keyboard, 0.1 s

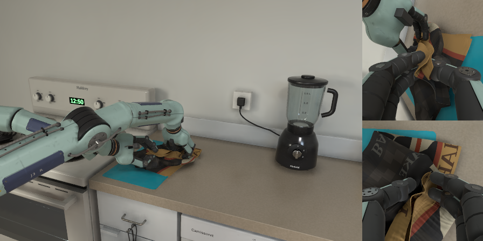R 3 532 1143, 15 82 55, 92 8 -37, 21, tips 0 -23 176, 15 22 178, -15 21 177. L -113 483 1035, 65 39 65, 9 81 -57, 0, tips 0 11 176, 15 -4 177, -15 -6 178. Camera 569, 0 32 95, 100 -1 0

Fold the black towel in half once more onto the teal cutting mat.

R> d1 r1 x21 thumb 0 8 -4 index 0 -6 -3 middle 0 -6 -2
